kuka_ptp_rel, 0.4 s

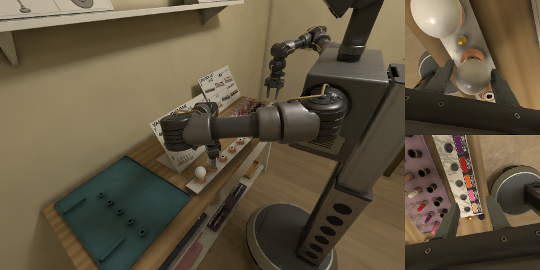R joints 115 68 -121 130 -78 2 62, 373 -421 181, 0 0 -100, -100 4 0, 45. L joints 84 34 -102 115 -78 -12 -143, 442 221 78, 0 0 -100, 72 -69 0, 62. Torso joints 773. Base. Camera 65 755 722, 50 -63 -59, -81 -58 -7

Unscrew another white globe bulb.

L: PTP_REL {A1 0.31, A2 -0.02, A3 -0.31, A4 0.10, A5 0.27, A6 0.14, A7 -12.84}
